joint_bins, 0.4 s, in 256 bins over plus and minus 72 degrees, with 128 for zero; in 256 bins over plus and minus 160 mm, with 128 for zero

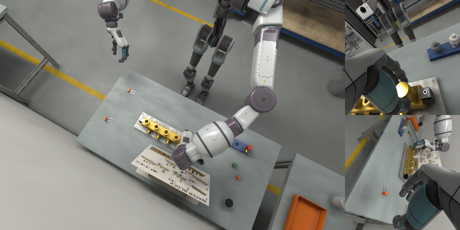R joints -2 64 13 123 86 -62 -68, 524 -399 204, 49 -9 -86, 18 98 0, 48, tips 22 24 153, 30 92 155, 6 92 154. L joints 86 31 -90 56 113 -102 -130, 720 245 100, 0 0 -100, 91 41 0, 34, tips 21 -30 153, 34 -84 155, 9 -84 155. Torso joints 561. Camera 925 260 1219, -26 -15 -95, -56 83 2

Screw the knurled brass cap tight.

128 128 128 128 128 128 127 102 128 128 128 128 128 128 128 128 128 122 148 135 151 137 173 195 97 128 132 129 128 123 128 128 123 128 128
